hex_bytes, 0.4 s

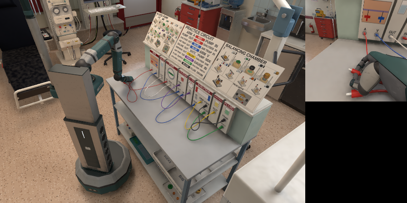R -244 1132 1675, -17 82 54, 95 -1 31, 1, tips 17 35 104, 19 57 107, 7 45 63. Base. Camera 1978, 0 64 77, 100 0 0

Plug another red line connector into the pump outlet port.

8038058047CE89685FFFF8028177FE8017E77F5800800800800800800
